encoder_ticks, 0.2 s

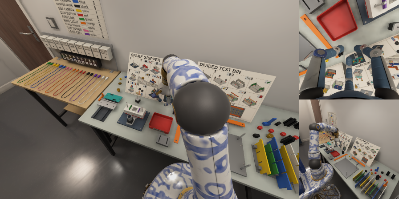R joints -58 26 -36 93 17 63 -15, 476 250 953, 5 3 -100, 84 54 5, 31, tips 0 -24 147, 20 11 147, -20 12 147. Torso joints 454. Base. Camera 14 177 1477, 63 22 -75, 33 -94 0
1390,2348,1638,3105,2247,2766,1877,31,0,-24,147,20,11,147,-20,12,147,454,0,0,2048

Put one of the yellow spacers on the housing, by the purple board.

1464,2345,1640,3109,2242,2770,1783,31,0,-24,147,20,11,147,-20,12,147,454,0,0,2048
